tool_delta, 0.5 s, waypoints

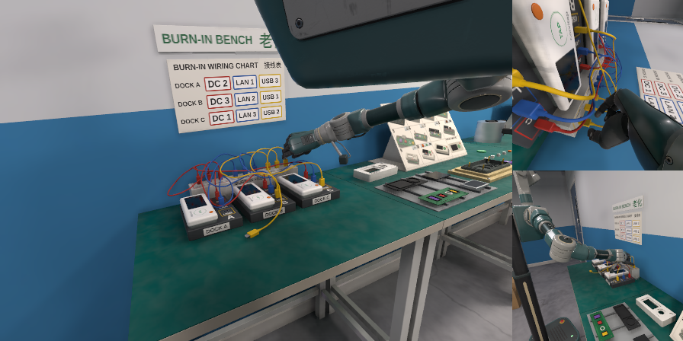R 109 232 859, -34 55 76, -93 -6 -37, 13, tips 15 27 124, 15 67 125, 6 43 73, -10 40 63, -21 40 57. Base. Camera 345, -2 31 95, 100 7 0

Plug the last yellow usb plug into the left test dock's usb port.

R490546415503550517501t499500500i499501500m500500501r500500503l500500502 B500500501
